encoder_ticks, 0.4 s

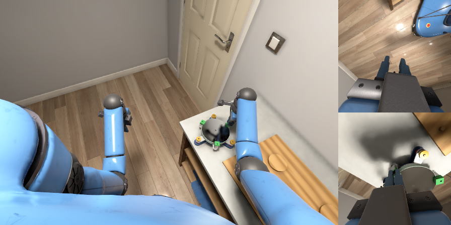R joints -6 32 66 0 -98 92, 619 -158 94, 0 0 -100, -100 -8 0, 7. L joints 25 3 108 2 -109 -108, 420 363 98, 4 -2 -100, -99 -10 -4, 30. Torso joints 798. Base. Camera 98 21 852, 53 17 -83, 31 -95 0
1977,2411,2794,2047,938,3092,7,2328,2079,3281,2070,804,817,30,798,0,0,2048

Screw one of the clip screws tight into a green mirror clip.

1977,2409,2796,2046,941,3222,0,2328,2079,3281,2070,805,817,30,798,0,0,2048
